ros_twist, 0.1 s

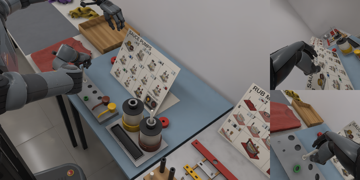R 388 321 981, 0 0 -100, 77 64 0, 29, tips 17 24 123, 26 70 125, 6 70 124, -13 40 67. L 595 315 1204, 18 -32 -93, -46 81 -37, 34, tips 16 -21 124, 26 -72 125, 6 -72 125, -13 -40 66. Base. Camera 295 -784 1967, 23 63 -74, 94 -35 0

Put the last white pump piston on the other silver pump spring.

right_twist: {linear: {x: 0.000, y: 0.000, z: 0.000}, angular: {x: 0.00, y: 0.00, z: 0.00}}
right_gripper: {position: 0.029}
right_thumb: {thumb_x: 0.000, thumb_y: 0.020, thumb_z: -0.001}
right_index: {index_x: -0.001, index_y: -0.021, index_z: 0.000}
right_middle: {middle_x: 0.000, middle_y: -0.016, middle_z: 0.000}
right_ring: {ring_x: 0.000, ring_y: 0.000, ring_z: 0.000}
left_twist: {linear: {x: 0.000, y: 0.000, z: 0.000}, angular: {x: 0.00, y: 0.00, z: 0.00}}
left_gripper: {position: 0.034}
left_thumb: {thumb_x: 0.000, thumb_y: 0.000, thumb_z: 0.000}
left_index: {index_x: 0.000, index_y: 0.000, index_z: 0.000}
left_middle: {middle_x: 0.000, middle_y: 0.000, middle_z: 0.000}
left_ring: {ring_x: 0.000, ring_y: 0.000, ring_z: 0.000}
cmd_vel: {linear: {x: 0.000, y: 0.000}, angular: {z: 0.00}}
